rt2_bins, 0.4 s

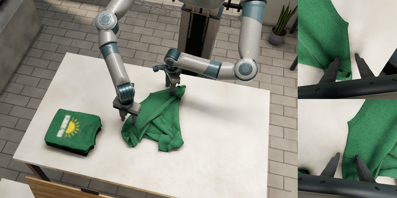R 720 -131 14, 0 1 -100, 3 100 1, 50. L 455 -2 14, 1 1 -100, -75 -66 -1, 51. Base. Camera 1409 252 1405, -51 -20 -84, -37 93 0

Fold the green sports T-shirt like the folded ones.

0 128 128 129 129 126 128 195 128 128 128 127 129 128 196 128 128 128
